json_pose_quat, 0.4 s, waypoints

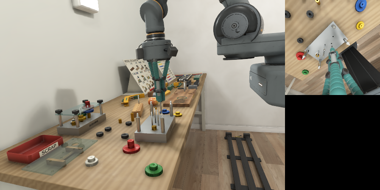R 448 -7 917, -1 0 -100, 3 -100 0, 3. Base. Camera 268 638 1062, 35 -92 -19, -94 -34 -8
{"arm": {"position": [0.448, -0.007, 0.917], "rotation": [0.001, 1.000, 0.017, -0.003], "gripper": 0.003}, "base": [0.000, 0.000, 0.000]}

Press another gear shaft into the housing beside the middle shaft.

{"arm": {"position": [0.447, -0.007, 0.893], "rotation": [-0.001, 1.000, 0.017, -0.001], "gripper": 0.000}}
